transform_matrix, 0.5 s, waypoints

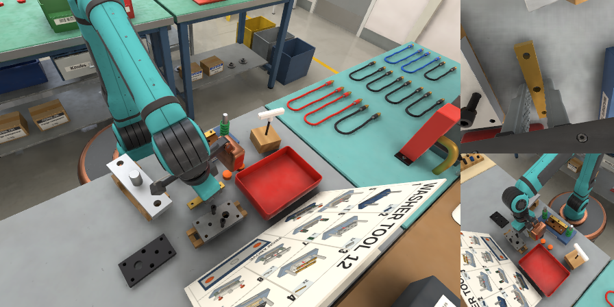R 608 77 22, -3 22 -97, -99 -14 0, 18. Camera 892 -63 575, -51 37 -77, 52 85 6
matrix: 0.136 -0.990 -0.032 0.608 -0.965 -0.139 0.223 0.077 -0.226 0.001 -0.974 0.022; gripper: 0.018

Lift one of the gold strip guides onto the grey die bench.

matrix: 0.135 -0.990 -0.032 0.609 -0.965 -0.139 0.223 0.078 -0.226 0.001 -0.974 0.017; gripper: 0.000
